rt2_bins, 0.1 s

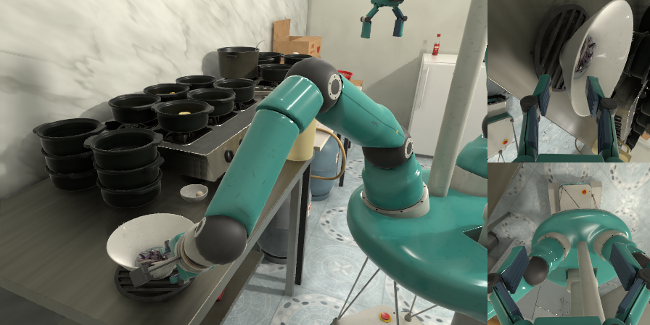R 299 55 463, 0 0 -100, 0 -100 0, 96. L 8 716 104, 70 22 -68, 67 15 73, 43. Camera -548 777 566, 85 -32 -42, -35 -94 0

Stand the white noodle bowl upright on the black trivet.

0 128 128 128 128 128 128 0 125 127 134 128 128 128 136
